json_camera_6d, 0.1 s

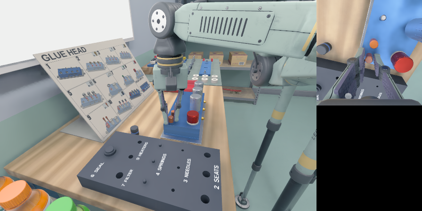R 38 29 445, 6 88 48, 100 -3 -7, 18. Base. Camera 277, -6 -87 -48
{"arm": {"position": [0.038, 0.029, 0.445], "rotation": [0.045, -0.482, 0.875, 0.997, -0.030, -0.068], "gripper": 0.018}, "base": [0.000, 0.000, 0.000]}

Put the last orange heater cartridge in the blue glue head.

{"arm": {"position": [0.038, 0.029, 0.445], "rotation": [0.045, -0.483, 0.875, 0.997, -0.029, -0.067], "gripper": 0.025}, "base": [0.000, 0.000, 0.000]}
